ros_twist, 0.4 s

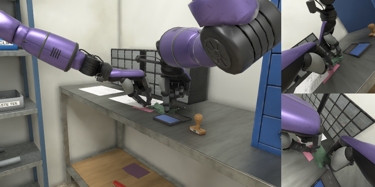R 709 -526 907, 1 0 -100, 97 -25 1, 8, tips 27 60 217, 27 111 219, 11 76 128, -17 71 114, -37 68 103. L 722 -406 923, 21 -42 -88, -41 78 -47, 0, tips 27 -75 217, 40 -93 219, 3 -76 123, -18 -71 109, -37 -70 98. Camera -349 -502 1207, 97 11 -22, 11 -99 1

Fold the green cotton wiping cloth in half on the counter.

right_twist: {linear: {x: 0.000, y: 0.000, z: 0.000}, angular: {x: 0.00, y: 0.00, z: 0.00}}
right_gripper: {position: 0.009}
right_thumb: {thumb_x: 0.000, thumb_y: 0.000, thumb_z: 0.000}
right_index: {index_x: 0.000, index_y: 0.000, index_z: 0.000}
right_middle: {middle_x: 0.000, middle_y: 0.000, middle_z: 0.000}
right_ring: {ring_x: 0.000, ring_y: 0.000, ring_z: 0.000}
right_little: {little_x: 0.000, little_y: 0.000, little_z: 0.000}
left_twist: {linear: {x: -0.001, y: -0.001, z: -0.007}, angular: {x: 0.00, y: 0.00, z: 0.00}}
left_gripper: {position: 0.000}
left_thumb: {thumb_x: -0.001, thumb_y: 0.008, thumb_z: 0.002}
left_index: {index_x: -0.002, index_y: -0.006, index_z: 0.002}
left_middle: {middle_x: 0.001, middle_y: -0.003, middle_z: -0.009}
left_ring: {ring_x: 0.001, ring_y: -0.005, ring_z: -0.007}
left_little: {little_x: -0.003, little_y: -0.002, little_z: -0.007}
